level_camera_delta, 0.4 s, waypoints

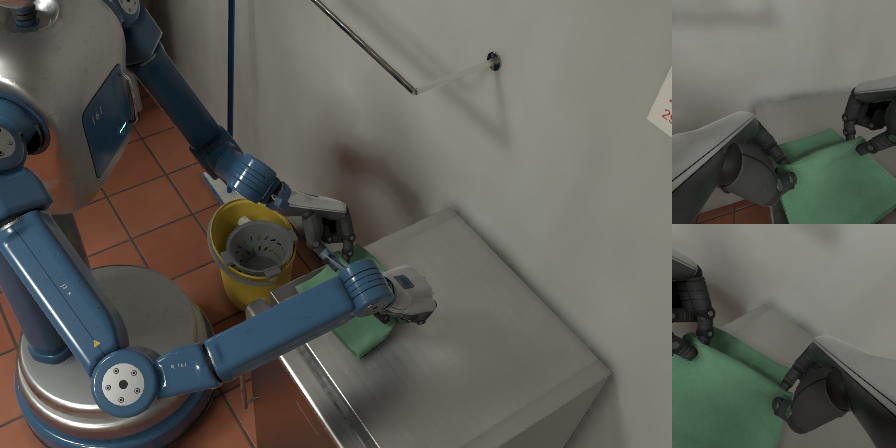R 171 1278 876, -5 100 8, 80 -1 60, 0, tips 22 55 174, 23 81 176, 10 64 89, -14 61 80, -31 59 72. L 62 1280 1016, 31 83 -47, -84 1 -54, 0, tips 24 -56 175, 24 -80 177, 10 -64 89, -14 -61 80, -31 -59 72. Camera 2176, 3 75 66, 100 -4 0

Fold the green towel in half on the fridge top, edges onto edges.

R535444510517499488500t501521492i504480493m500500500r500500500l501500500 L536446510509501483500t500478491i503522491m500500500r500500500l501500500
